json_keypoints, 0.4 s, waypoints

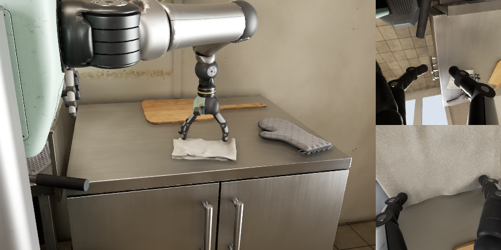R 508 -554 27, -2 -4 -100, 51 86 -4, 126, tips 0 -65 145, 23 74 147, 0 94 136, -23 95 135. L 290 -146 249, 12 -21 -97, 97 -16 16, 36, tips 0 28 145, 23 -102 130, 0 -26 147, -23 -103 129. Camera -601 -224 521, 91 -21 -37, -22 -97 2
{"right": {"points": [510.2, -550.1, 147.3, 471.2, -617.3, 30.2, 545.4, -491.6, 24.5], "thumb": [0.0, -64.9, 144.7], "index": [23.0, 74.3, 146.5], "middle": [0.0, 94.0, 135.8], "ring": [-23.0, 94.6, 135.5]}, "left": {"points": [275.3, -120.7, 365.0, 317.4, -150.2, 253.0, 262.7, -141.0, 244.1], "thumb": [0.0, 27.7, 144.8], "index": [23.0, -101.6, 130.2], "middle": [0.0, -26.2, 146.5], "ring": [-23.0, -103.0, 128.8]}}

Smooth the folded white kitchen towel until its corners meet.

{"right": {"points": [509.7, -546.8, 146.7, 470.8, -613.7, 29.6, 544.8, -488.5, 23.9], "thumb": [0.0, -62.5, 144.7], "index": [23.0, 73.9, 146.8], "middle": [0.0, 94.3, 135.6], "ring": [-23.0, 94.0, 135.7]}, "left": {"points": [275.4, -120.8, 365.0, 317.5, -150.4, 253.0, 262.8, -141.1, 244.1], "thumb": [0.0, 27.9, 144.8], "index": [23.0, -103.1, 128.7], "middle": [0.0, -26.3, 146.5], "ring": [-23.0, -102.9, 128.9]}}
